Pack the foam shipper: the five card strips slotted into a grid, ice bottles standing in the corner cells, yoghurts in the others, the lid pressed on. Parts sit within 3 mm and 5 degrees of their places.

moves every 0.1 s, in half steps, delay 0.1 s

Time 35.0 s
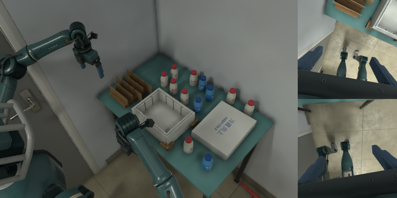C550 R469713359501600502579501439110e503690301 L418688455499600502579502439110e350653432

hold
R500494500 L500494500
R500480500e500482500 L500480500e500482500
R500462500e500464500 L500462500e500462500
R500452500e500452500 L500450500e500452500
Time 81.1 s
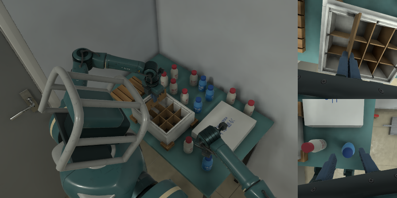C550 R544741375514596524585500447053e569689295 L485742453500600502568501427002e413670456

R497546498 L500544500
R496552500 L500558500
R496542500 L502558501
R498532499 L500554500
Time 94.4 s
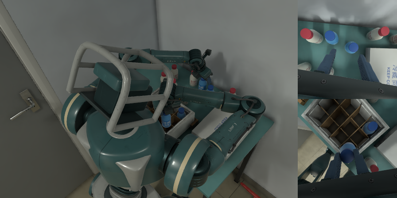C550 R499726418493596527598501521029e574680382 L556736477533591524555501417052e463674456

R500508500 L527526497
L505520503
hold
hold
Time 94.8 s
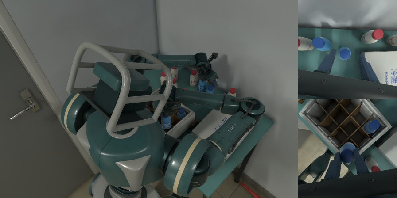C550 R499728418493596527598501521029e574682382 L562740476536590524552501415052e470678451

hold
R498520503 L499524502500500500490
R497542505 L501544503
R497560505 L502552501
R499566502 L503540504
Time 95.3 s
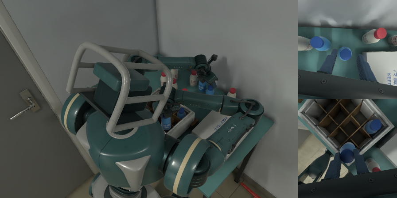C550 R499734419493596527598501521029e573686382 L562746476536590523553501415042e471682450

R500564500 L501532503
R499554502 L499526502
R499538502 L499516502
R500524500 L498506499
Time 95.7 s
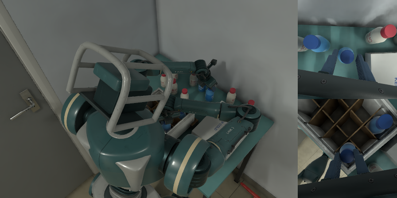C550 R499746420493596527598501521029e573692381 L562752477536590524552501415042e472686449

R501512498
hold
hold
hold
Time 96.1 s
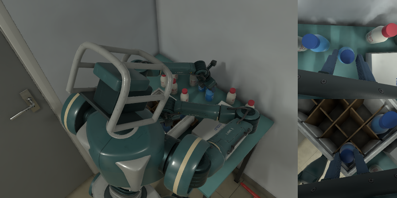C550 R499748420493596527598501521029e573693380 L562752476536590524552501415042e472686449

hold
hold
L503500499
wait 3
R502502497
R503500495
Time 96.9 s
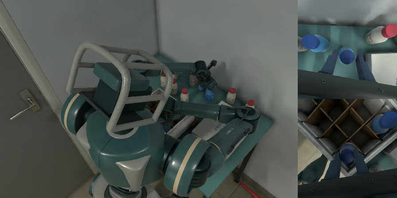C550 R499748420493596527598501521029e573693380 L562752476536590524553501415042e472686448

R504500493
R503500495
R502502497
R501504498
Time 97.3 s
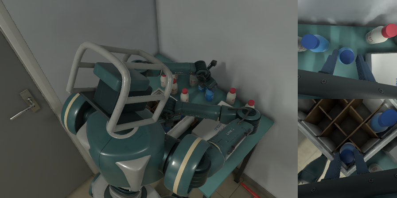C550 R499748419493596527598501521029e574693380 L562752476536590524552501415042e472686448

R501504498
hold
hold
R500500500500500500500
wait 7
R500500500500500500515 L500500500500500500460
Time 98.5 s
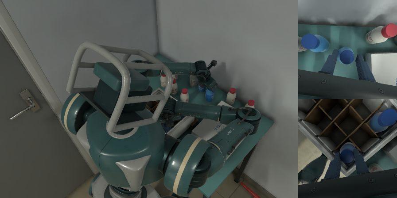C550 R499748418493596528598501521029e574692380 L562752476536590524552501415042e472686448

R500500500500500500513 L500500500500500500460
L500500500500500500460
hold
hold
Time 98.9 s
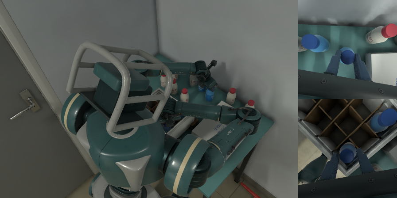C550 R499748418493596528598501521042e574692380 L562752476536590524552501415029e472686448

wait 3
L497474496
L499442493
L500404496
L499386497
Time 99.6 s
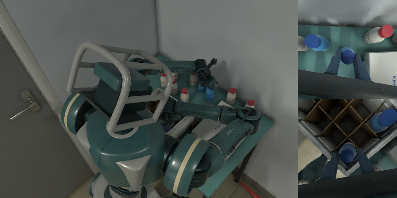C550 R499748419493596528598501521042e574693380 L562747476536590524553502415029e471682450

L490378501
R500496500 L472384501500498500500
R499478497498500499500 L438414493500494500500
R503454499 L404448488500488500500
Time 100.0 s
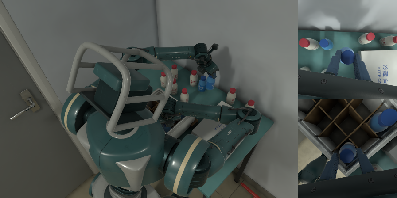C550 R499747418493596527598501521042e574691380 L558721475536590524553502415029e462666456

R516432520503504499500 L382478485500484500500
R534424546507508499510 L373492486500484500500
R554452576509512500500 L372500484499486502500
R566488596512514500500 L372502484499486502500
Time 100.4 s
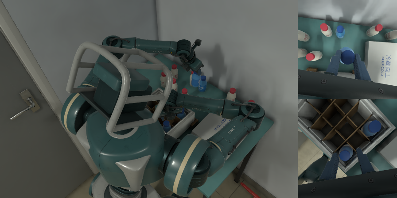C550 R504734424494595530599500517048e577684379 L534716472533590528562502421029e439660464

R571508603512516500500 L372502484499484502500
R571508603513516501500 L372502484499484502500
R569504602514516499500 L375502481500486500500
R569502602514516499500 L384506482500486500500e396500490
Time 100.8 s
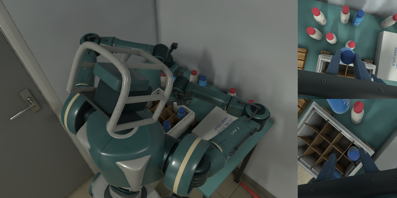C550 R517734443497593537600500507052e578684377 L511716469530590531569502428029e421659466

R568500604516516500500 L412526485497490501500e423508490
R569500607516516500500 L441546490497494501500
R572502606514516499500 L472556496499496502500
R570500605514516499500 L491548500
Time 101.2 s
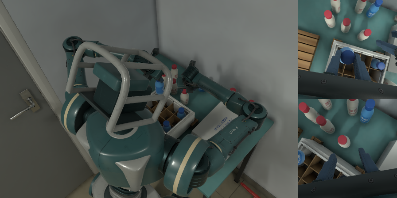C550 R532734464503589546600499496052e576685380 L492720466528590533574501433029e404661465

R570500605515516502500 L500530500
R571502603515516502500
R566508596514514499500
R552514579513512498500
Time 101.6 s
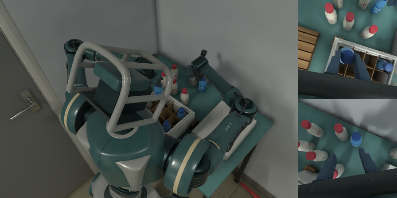C550 R547734486508584554599501484052e569686386 L491727466527590533575502433029e404664465

R532524550
R513530521
R503524504
hold
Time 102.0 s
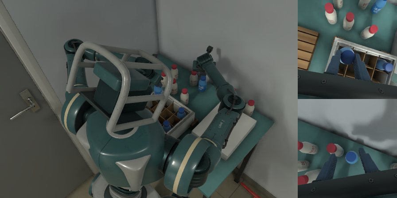C550 R555739497511581557598501479052e561688392 L491727466528590533574502433029e404664465

hold
hold
R501522498500502500490 L500520500
R503544495 L500542500
